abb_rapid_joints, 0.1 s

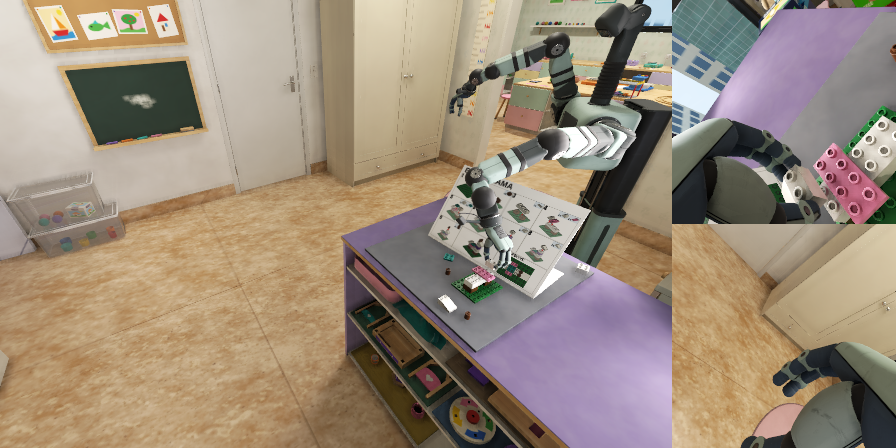R joints 157 -13 -9 103 19 -35 46, 523 -302 333, 0 0 -100, 50 -87 0, 47, tips 13 9 104, 20 69 105, 5 69 105, -8 34 55. L joints 105 38 21 51 79 -22 46, 427 580 100, 0 0 -100, 66 -75 0, 26, tips 13 -19 104, 20 -57 105, 6 -57 105, -8 -35 47. Torso joints 749. Base. Camera 702 1430 752, 22 -81 -55, -97 -24 -3
T_ROB_R: MoveAbsJ [157.4,-13.5,-9.3,102.8,18.9,-34.6,45.7], vmax, fine, tool0;
T_ROB_R: g_MoveTo 46.9;
T_ROB_R: Set_thumb [12.5,9.4,104.2];
T_ROB_R: Set_index [19.8,68.9,105.4];
T_ROB_R: Set_middle [5.2,68.9,104.9];
T_ROB_R: Set_ring [-8.5,34.0,55.3];
T_ROB_L: MoveAbsJ [105.3,38.2,20.9,51.3,79.5,-22.0,45.9], vmax, fine, tool0;
T_ROB_L: g_MoveTo 25.9;
T_ROB_L: Set_thumb [12.8,-18.8,104.3];
T_ROB_L: Set_index [19.9,-57.2,105.4];
T_ROB_L: Set_middle [5.7,-57.4,105.1];
T_ROB_L: Set_ring [-8.4,-35.2,47.2];
Set_torso [748.8];
Set_base [0.0,0.0,0.0];

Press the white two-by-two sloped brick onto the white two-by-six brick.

T_ROB_R: MoveAbsJ [157.4,-13.5,-9.3,102.9,18.9,-34.6,45.8], vmax, fine, tool0;
T_ROB_R: g_MoveTo 47.4;
T_ROB_R: Set_thumb [12.6,9.5,104.3];
T_ROB_R: Set_index [19.7,69.0,105.4];
T_ROB_R: Set_middle [5.1,69.4,104.8];
T_ROB_L: MoveAbsJ [104.0,37.3,19.5,51.2,77.9,-24.0,48.2], vmax, fine, tool0;
T_ROB_L: g_MoveTo 11.0;
T_ROB_L: Set_thumb [14.7,-43.4,96.3];
T_ROB_L: Set_index [18.0,-44.7,102.1];
T_ROB_L: Set_middle [4.9,-44.9,100.1];
T_ROB_L: Set_ring [-8.3,-35.2,47.2];
